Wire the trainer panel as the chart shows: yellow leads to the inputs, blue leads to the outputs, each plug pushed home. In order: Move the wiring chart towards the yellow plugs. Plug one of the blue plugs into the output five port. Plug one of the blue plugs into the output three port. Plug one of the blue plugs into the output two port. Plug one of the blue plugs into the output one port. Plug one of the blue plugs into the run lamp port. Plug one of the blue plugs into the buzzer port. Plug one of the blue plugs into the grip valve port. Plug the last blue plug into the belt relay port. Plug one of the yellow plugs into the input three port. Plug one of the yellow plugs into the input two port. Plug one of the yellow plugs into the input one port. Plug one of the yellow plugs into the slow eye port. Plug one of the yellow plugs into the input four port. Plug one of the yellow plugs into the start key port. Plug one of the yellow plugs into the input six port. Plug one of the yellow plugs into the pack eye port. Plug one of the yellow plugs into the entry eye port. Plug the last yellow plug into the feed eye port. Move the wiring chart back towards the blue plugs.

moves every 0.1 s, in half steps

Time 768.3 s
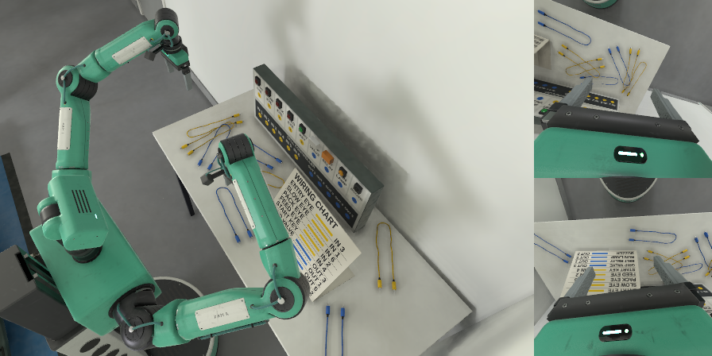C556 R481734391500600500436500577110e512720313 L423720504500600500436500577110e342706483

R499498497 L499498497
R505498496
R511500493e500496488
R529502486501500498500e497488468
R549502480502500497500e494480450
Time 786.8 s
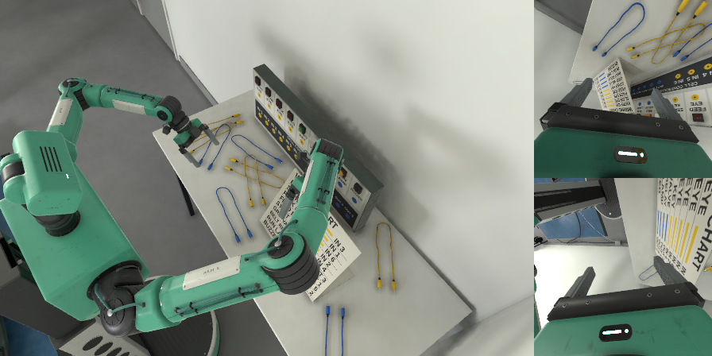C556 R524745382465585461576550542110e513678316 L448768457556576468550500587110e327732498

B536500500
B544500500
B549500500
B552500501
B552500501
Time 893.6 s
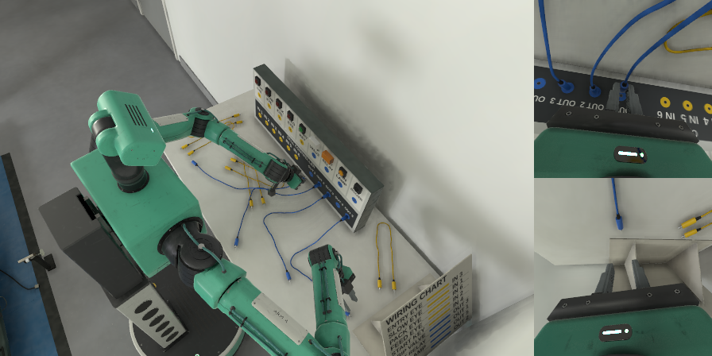C556 R570806330548577458565501576034e534725269 L538818463554577535446500584013e433768498

L505496507
L505496507
L506496510e506490501
L507498508
L508498507
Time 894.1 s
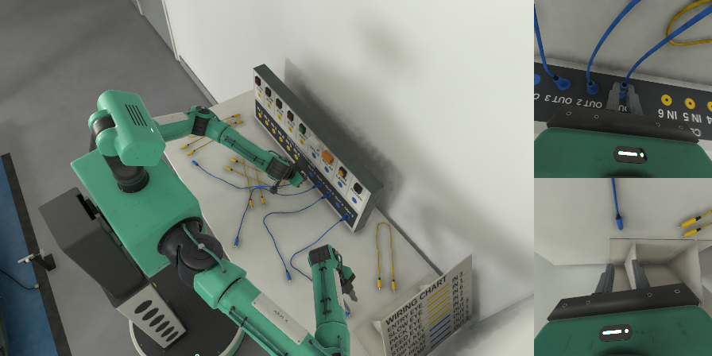C556 R570806330548577458565501576034e534725269 L540817465554577535446500584013e434766498

L507498504
L506498506
L504498505
L502498504
L501498503
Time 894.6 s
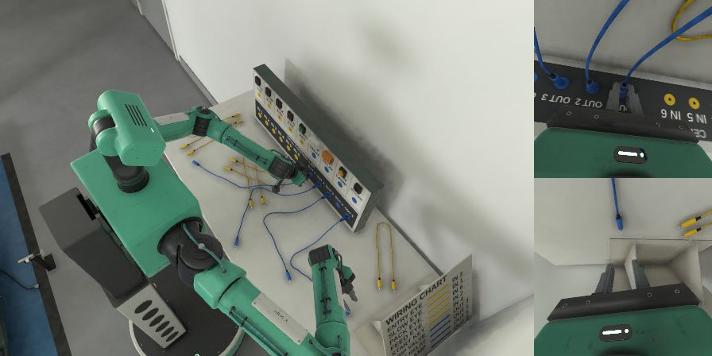C556 R570806330548577458565501576034e534725269 L543817467554577535446500584013e434766497

L501498503
L501496503
L502496501
L503498502
L502498504
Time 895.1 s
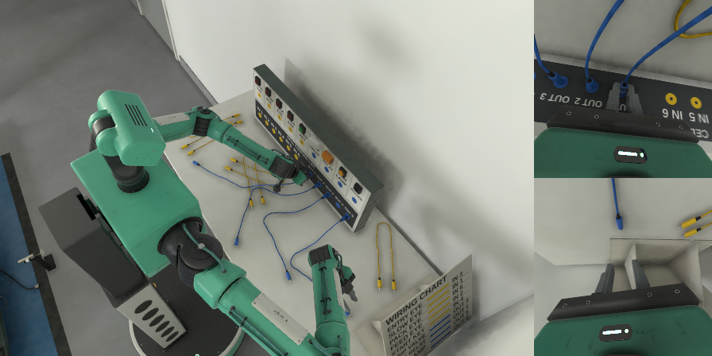C556 R570806330548577458565501576034e534725269 L544817467554577535446500584013e435766497

L501498503
L501496503
L502496504
L502496504
L502496504
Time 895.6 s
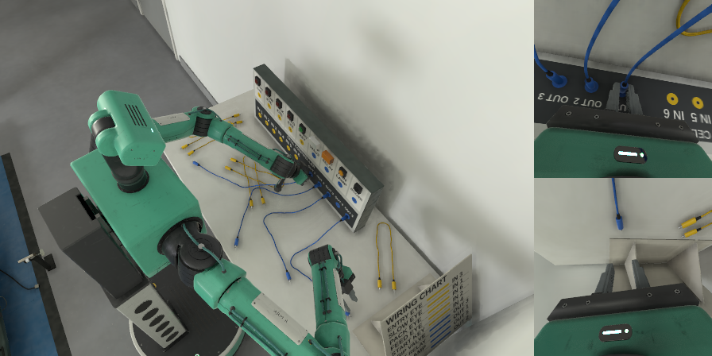C556 R570806330548577458565501576034e534725269 L544818468554577534446500584013e435766497

L504496505
L506496506
hold
L506496506
L508496507
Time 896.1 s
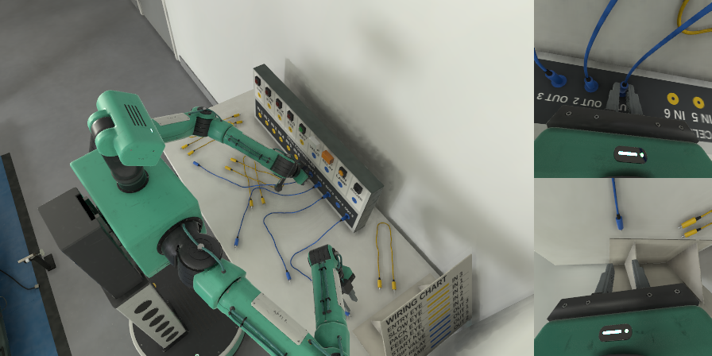C556 R570806330548577458565501576034e534725269 L545818468553577534446500584013e436765496

L508496507
L509496508
L509496508
L508496507
L508496507
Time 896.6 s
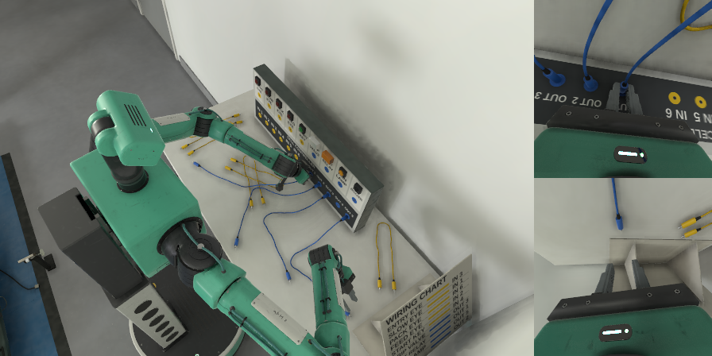C556 R570806330548577458565501576034e534725269 L546818469553577534446500584013e436765496

L509496508
L511496509
L513496510
L499498502501500498500
hold
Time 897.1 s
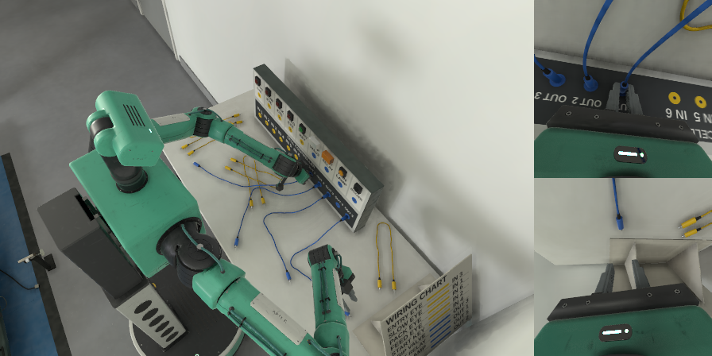C556 R570806330548577458565501576034e534725269 L546818469553578534446500584013e436765496

hold
hold
hold
hold
L497496501499500497500
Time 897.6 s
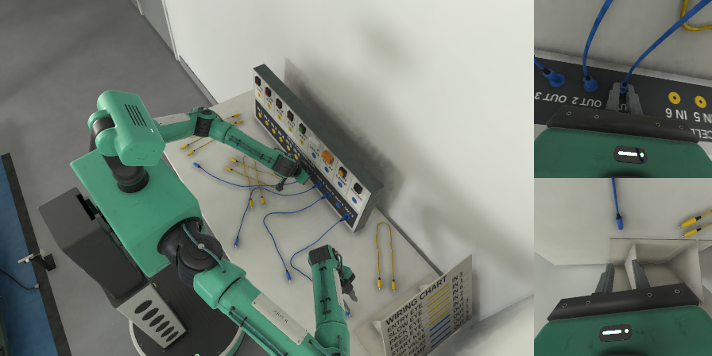C556 R570806330548577458565501576034e534725269 L546818469553577535446499584013e436766496

L496496500
L494496499
L494496499501500498500
hold
hold
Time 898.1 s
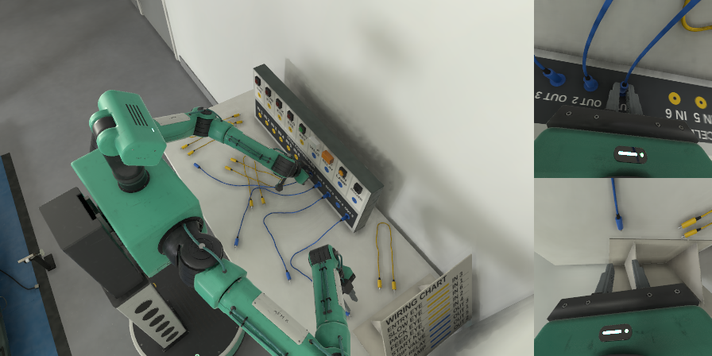C556 R570806330548577458565501576034e534725269 L546818469554577534446500584013e436766496

hold
hold
hold
hold
hold
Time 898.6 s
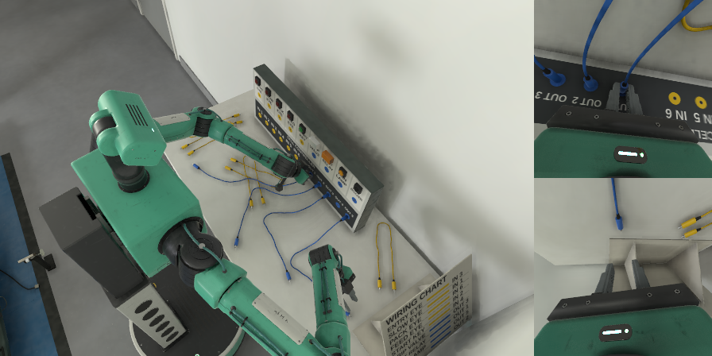C556 R570806330548577458565501576034e534725269 L546818469554577534446500584013e435766496

L496498500
hold
hold
hold
L497498501
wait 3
L497498501500500500515
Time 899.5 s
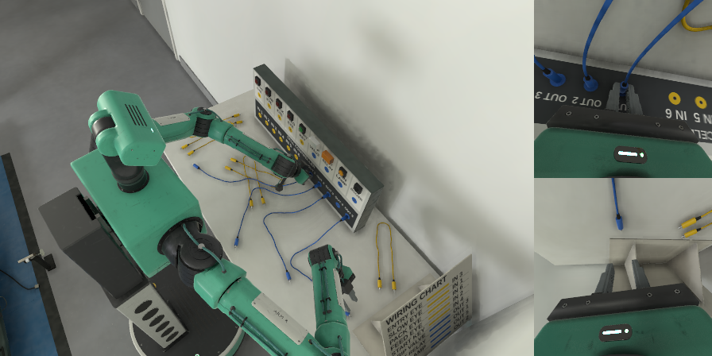C556 R570806330548577458565501576034e534725269 L546818469554577535446500584013e436766496

L497498501500500500514
hold
hold
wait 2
L491490495
L484478491
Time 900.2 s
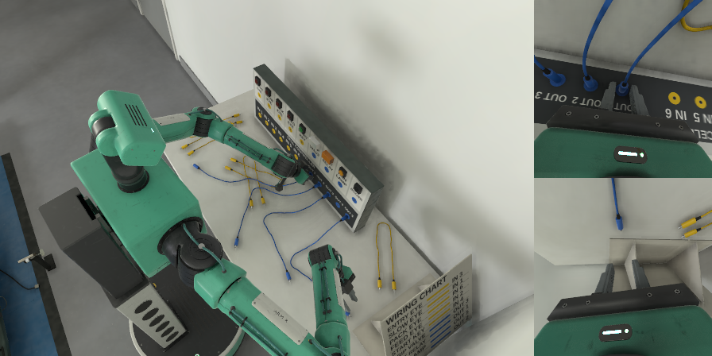C556 R570806330548577458565501576034e534725269 L546818469554577535446500584027e435766496

L475464488
L465450480
L455440474
L450436471e493478519
L447438467500502500500
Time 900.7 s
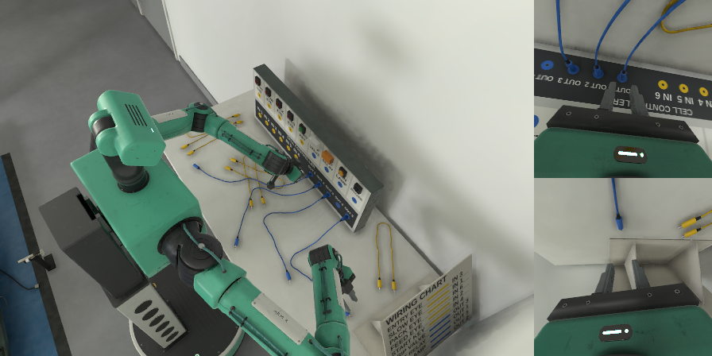C556 R570806330548577458565501576034e534725269 L536804463554576534446500584027e433763501

L448446466500506500500
L454462464500512500500
L462476466500520500500
L468492468499526502500
L472500468499530502500e480490519
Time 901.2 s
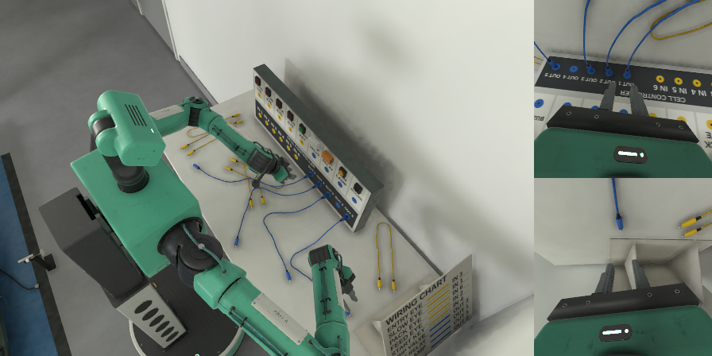C556 R570806330548577458565501576034e534725269 L526796454558576528456500590027e428760505

L474504469500532500500
L474504469500534500500
L471506470500534500500
L472504468500534500500
L471506467500532500500
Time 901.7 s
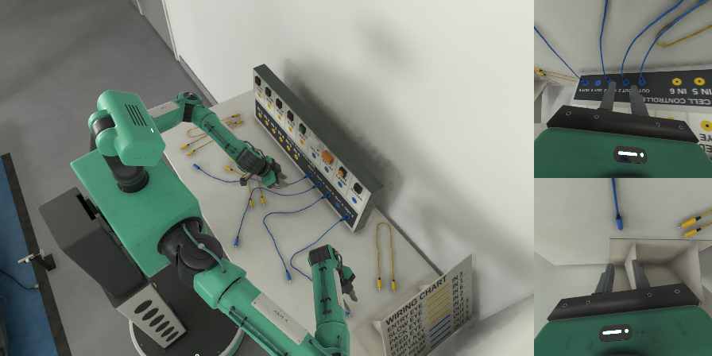C556 R570806330548577458565501576034e534725269 L519797445564577508488500599027e422759510

L472504468500532500504
L470506469498532499500e481486517
L471504470498534499497
L470504469500534500500
L472504468500532500500
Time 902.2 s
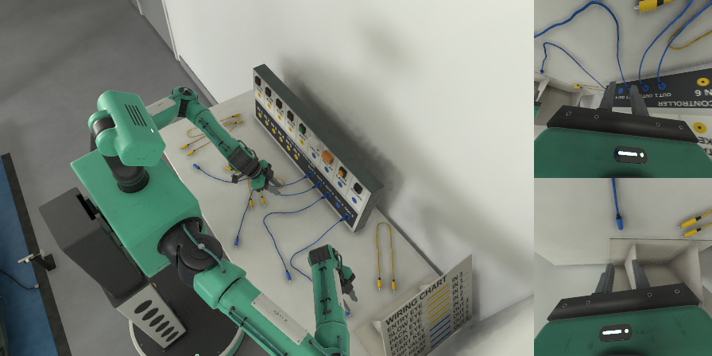C556 R570806330548577458565501576034e534725269 L512799437563576489518500598028e417756514

L471506467500532500500
L470504469500534500500
L470504469500534500500
L470504469500532500500
L467504469499532502500
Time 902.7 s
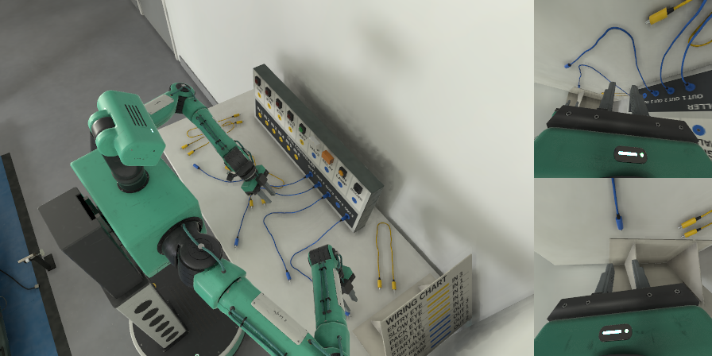C556 R570806330548577458565501576034e534725269 L505800428557577471546499589028e415753516

L467506469499534502500
L467504469498534499500e503474506
L467504469500532500504
L467504469500532500500
L467504469500534500497
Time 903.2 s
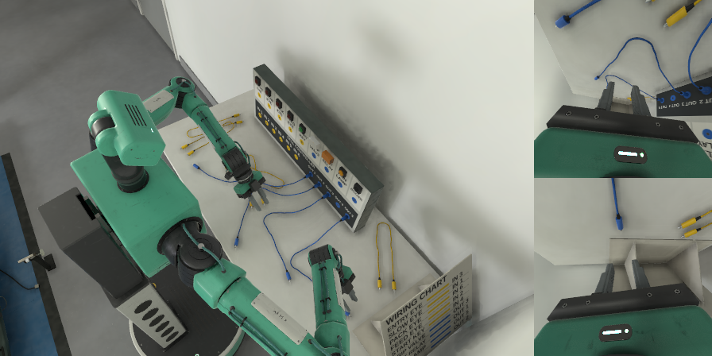C556 R570806330548577458565501576034e534725269 L497802420546577455570500571032e416747518

L467504469500534500500
L466504471500532500500
L466506471500532500500
L467504469500534500500
L467504469500534500500
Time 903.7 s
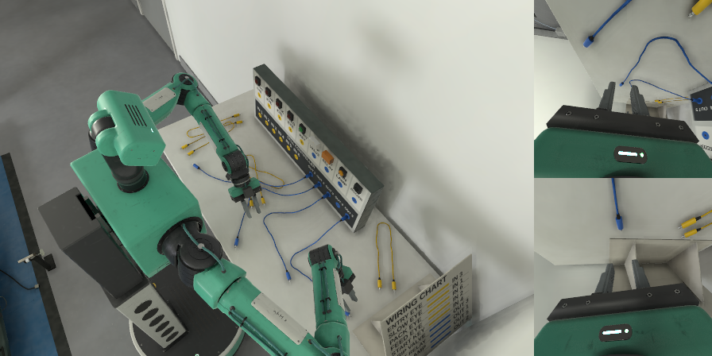C556 R570806330548577458565501576034e534725269 L489804413532577444587500549029e419742517

L466506471500532500504e521486491
L465506473500532500500
L466506471500532500500
L465506473499534502497
L465504473499534502500
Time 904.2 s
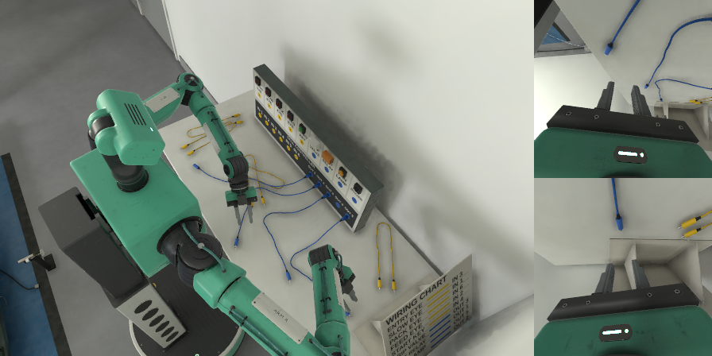C556 R570806330548577458565501576034e534725269 L480806404512577437598500518032e425741515

L465504473500532500500
L465504473500532500500
L470504476500530500500
L474504481500524500500
L481502485500518500500e518502489
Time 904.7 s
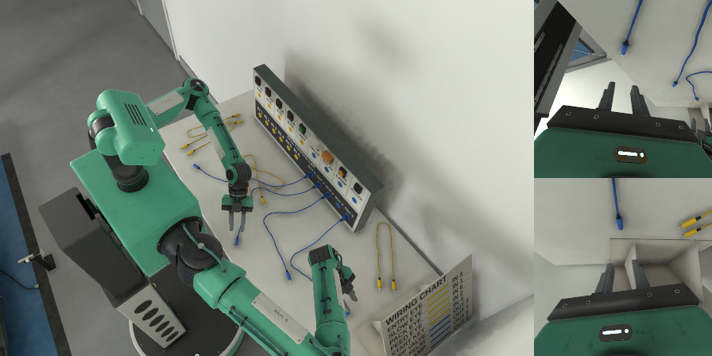C556 R570806330548577458565501576034e534725269 L473807398494577436600500491030e430744511

L487502490500512500500
L493500496
hold
hold
R497504501
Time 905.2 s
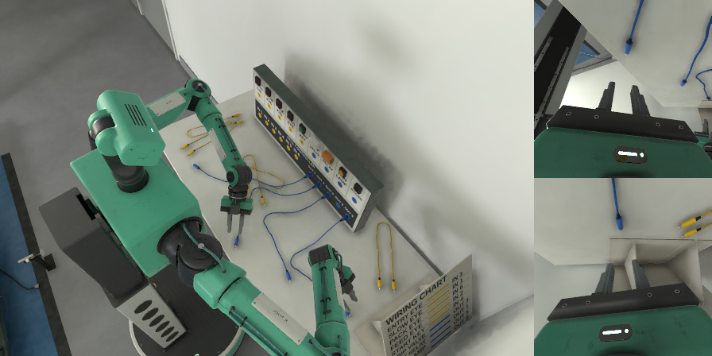C556 R570806330548577458565501576034e534725269 L471808397490577436599500485030e432744510

R497512501500500500503
R497526501
R497536501501500498496
R499544502
R499548502
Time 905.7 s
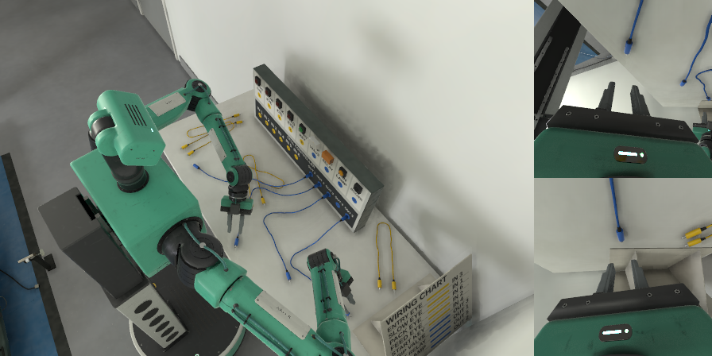C556 R570815330549576458565500576030e536727272 L471808397490577436599500485030e432744510

R499548502
R498548503
R498546503
R498542503501500498503
R497528501
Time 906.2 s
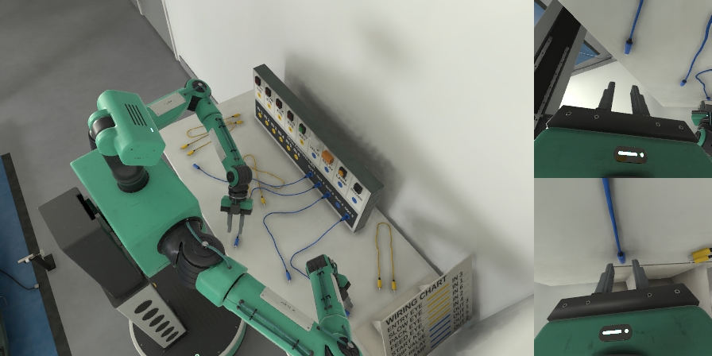C556 R571828331549576458565500576033e540732278 L471808397490577436599500485030e432744510

R497516501500500500495
hold
hold
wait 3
R498498499
R500500500
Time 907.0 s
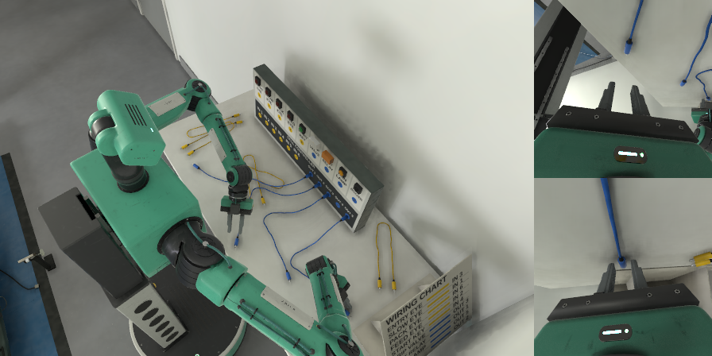C556 R571829331549576458565500576029e540733279 L471808397490577436599500485030e432744510

R500502500
R497502501
R497502501
R497502501
hold
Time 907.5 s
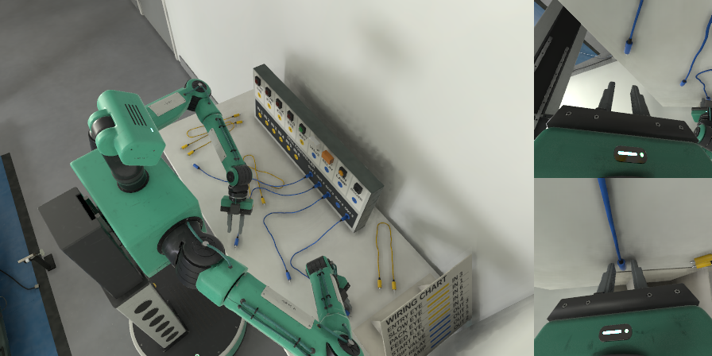C556 R571831331549576458565500576029e540733279 L471808397490577436599500485030e432744510

R497500501
R497502501
hold
R497498501
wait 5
R498498499500500500494
hold
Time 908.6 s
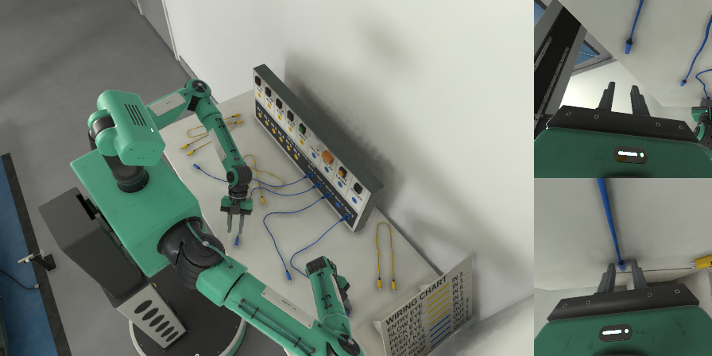C556 R571831331549576458565500576029e541734279 L471808397490577436599500485030e432744510

hold
hold
R498496499500500500477
hold
hold
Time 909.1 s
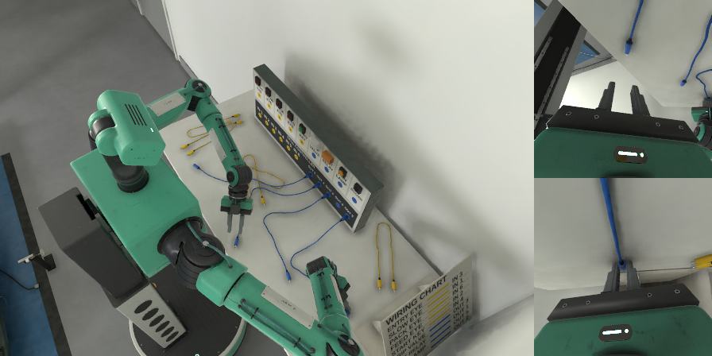C556 R571831331549576458565500576013e540734279 L471808397490577436599500485030e432744510

R497498501
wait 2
R497496501
R497492501
R498484499
R497468501
R496454502500498500500
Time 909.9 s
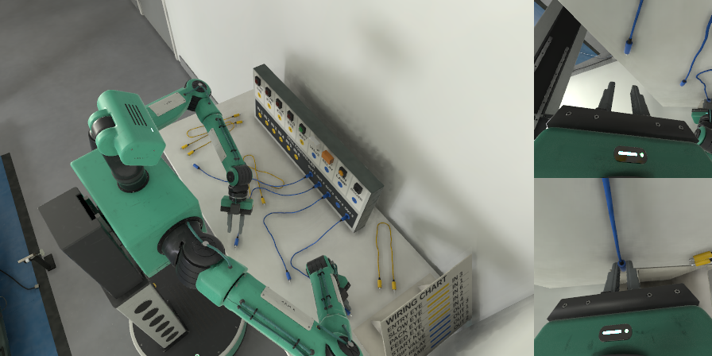C556 R571828331549576458565500576013e540733278 L471808397490577436599500485030e432744510

R496444511500494500500
R495438520500490500500
R491442532500486500500
R488448544500480500500
R487456555498474499500
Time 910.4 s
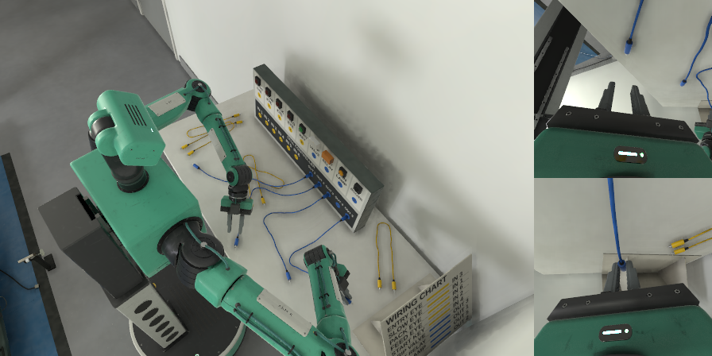C556 R569813338553577464556500583013e538729275 L471808397490577436599500485030e431744510

R485462563501470498500
R483466566501468498500
R483466566500468500500e517494523
R484466564500468500500
R483466566500468500500
